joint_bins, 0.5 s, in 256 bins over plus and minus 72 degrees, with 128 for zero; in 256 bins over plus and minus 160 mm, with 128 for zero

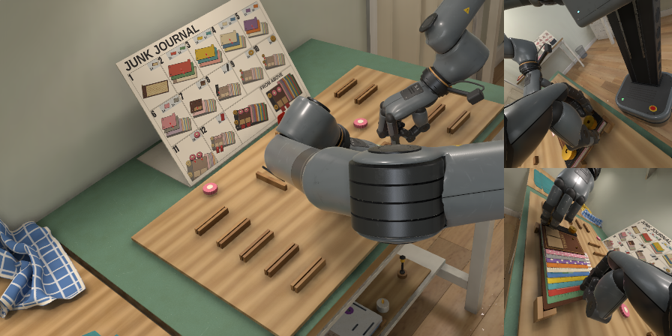R joints 114 70 -121 128 -137 25 -104, 462 -67 847, 13 9 -99, 78 61 16, 0, tips 23 42 81, 24 49 124, 6 43 75, -13 40 67. L joints 91 73 -106 102 -38 63 82, 442 124 871, 0 1 -100, 51 86 1, 38, tips 17 -20 123, 26 -74 124, 6 -74 124, -13 -40 67. Torso joints 555. Base. Camera 117 865 1581, 49 -63 -61, -84 -52 -14

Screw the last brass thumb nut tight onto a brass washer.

128 128 128 128 128 128 128 0 128 128 128 128 128 128 128 128 128 128 128 128 138 148 114 153 111 81 195 100 128 128 128 128 128 128 128 128 128 128 128 128 128 128 128 128
